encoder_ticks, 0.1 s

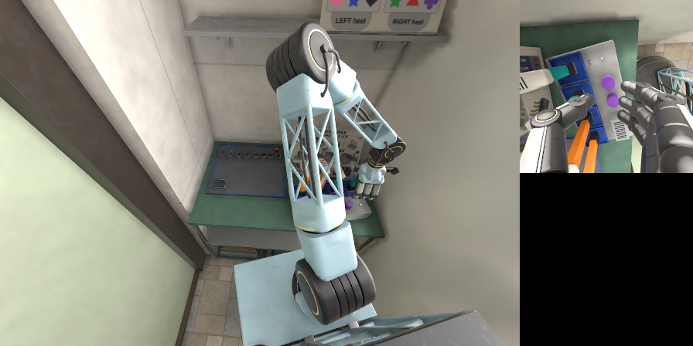R joints -7 44 -68 128 58 47 104, 398 -377 233, -1 -5 -100, -92 39 -1, 42, tips 0 -33 175, 30 33 178, 0 32 178, -30 33 178. Torso joints 605. Base. Camera 15 186 951, 62 -14 -77, -22 -98 0
1969,2554,1278,3499,2705,2581,3231,42,0,-33,175,30,33,178,0,32,178,-30,33,178,605,0,0,2048

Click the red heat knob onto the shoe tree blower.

1907,2502,1210,3472,2603,2634,3226,45,0,-35,176,30,34,178,0,34,178,-30,34,178,605,0,0,2048
